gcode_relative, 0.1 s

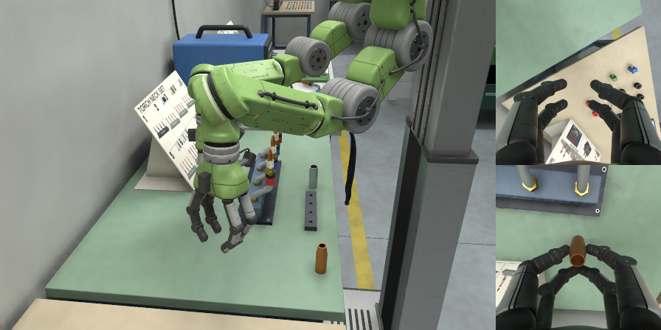R 471 114 116, 0 0 -100, -10 99 0, 20, tips 18 -18 146, 18 18 146, -18 6 145, -18 -5 145. L 370 486 201, 4 7 -100, -86 50 0, 34, tips 18 25 147, 18 -25 146, -18 -25 146, -18 25 146. Base. Camera 230 1089 652, 13 -88 -45, -99 -13 -3

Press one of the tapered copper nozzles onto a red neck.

T1 G91 G1 X-1.1 Y-0.5 Z14.6 A-0.2 B0.0 C1.1 S5.8
